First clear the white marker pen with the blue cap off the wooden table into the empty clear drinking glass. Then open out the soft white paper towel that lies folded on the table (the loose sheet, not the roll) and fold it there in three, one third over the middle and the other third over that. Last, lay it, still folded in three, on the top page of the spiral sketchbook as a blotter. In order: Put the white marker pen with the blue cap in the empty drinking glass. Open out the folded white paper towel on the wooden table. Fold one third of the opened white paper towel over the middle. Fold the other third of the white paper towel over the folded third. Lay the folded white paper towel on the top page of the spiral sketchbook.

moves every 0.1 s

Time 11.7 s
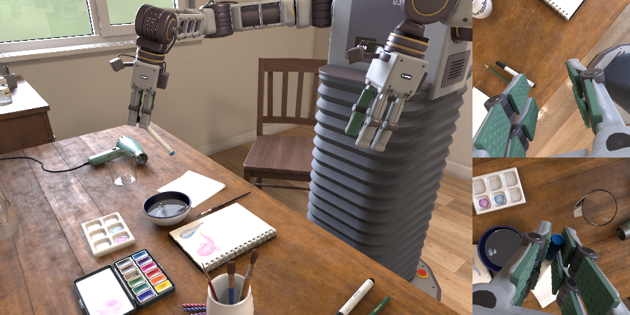C526 R437573458469595498495501600013e486525554 L561561397474596499495500600045e672517370

R454492530499497510500
R453494531499497510500
R455494530500496511500
R459496527500497510500
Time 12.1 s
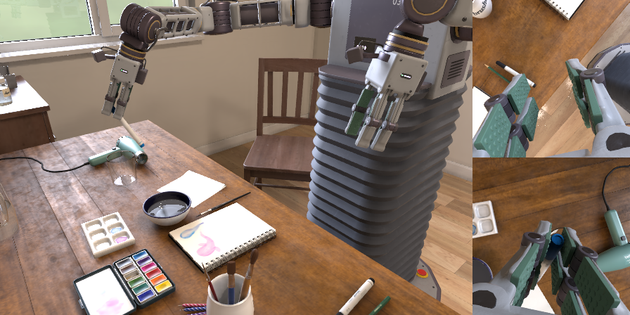C526 R417571471456590496490500599013e486523564 L561561397474597499495500600045e672517370

R465502523500498508500
R472508518499498506500
R479511514499498505500
R487509510 L501499501
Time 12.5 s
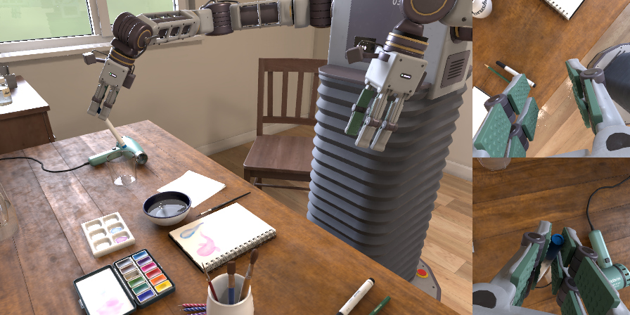C526 R406575478449586494487500599013e487524569 L561561397474597499495500600045e672517370

R495504505
hold
hold
hold
